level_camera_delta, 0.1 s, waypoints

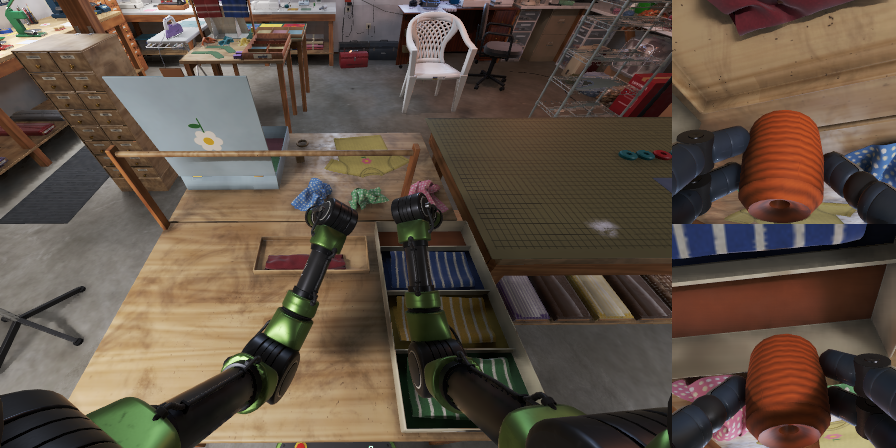R 252 651 577, 0 85 52, -100 0 0, 38, tips 0 -27 145, 12 28 146, -12 28 146. L -19 644 564, 20 85 49, -93 0 38, 39, tips 0 28 145, 12 -27 146, -12 -29 146. Base. Head 0 48. Camera 781, 0 74 67, 100 0 0

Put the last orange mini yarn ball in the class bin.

R499500500500500500485t500508498i500493498m500493499 L499500500500500500485t500493499i500505499m500507499 B500450499 E499500
